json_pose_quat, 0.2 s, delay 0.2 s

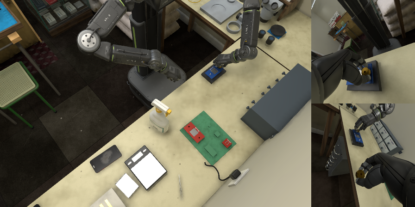R 379 -232 909, 0 0 -100, 71 71 0, 18, tips 13 23 104, 20 54 105, 5 53 105, -9 36 47, -18 35 43. L 480 51 869, 0 0 -100, 91 42 0, 21, tips 12 -22 104, 20 -54 105, 4 -56 106, -8 -36 47, -18 -35 42. Base. Camera 783 -713 1903, -32 29 -90, 67 75 0
{"right": {"position": [0.379, -0.232, 0.909], "rotation": [0.002, -0.383, -0.924, 0.000], "gripper": 0.018, "thumb": [0.013, 0.023, 0.104], "index": [0.020, 0.054, 0.105], "middle": [0.005, 0.053, 0.105], "ring": [-0.009, 0.036, 0.047], "little": [-0.018, 0.035, 0.043]}, "left": {"position": [0.480, 0.051, 0.869], "rotation": [0.001, -0.537, -0.844, 0.001], "gripper": 0.021, "thumb": [0.012, -0.022, 0.104], "index": [0.020, -0.054, 0.105], "middle": [0.004, -0.056, 0.106], "ring": [-0.008, -0.036, 0.047], "little": [-0.018, -0.035, 0.042]}, "base": [0.000, 0.000, 0.000]}

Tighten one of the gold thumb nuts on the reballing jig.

{"right": {"gripper": 0.003, "thumb": [0.013, 0.035, 0.101], "index": [0.019, 0.047, 0.103], "middle": [0.005, 0.048, 0.103], "little": [-0.018, 0.034, 0.044]}, "left": {"position": [0.480, 0.051, 0.868], "rotation": [0.002, -0.461, -0.887, 0.000], "gripper": 0.036, "thumb": [0.012, -0.014, 0.104], "index": [0.020, -0.063, 0.105], "middle": [0.005, -0.065, 0.106], "ring": [-0.008, -0.035, 0.050], "little": [-0.018, -0.033, 0.045]}}
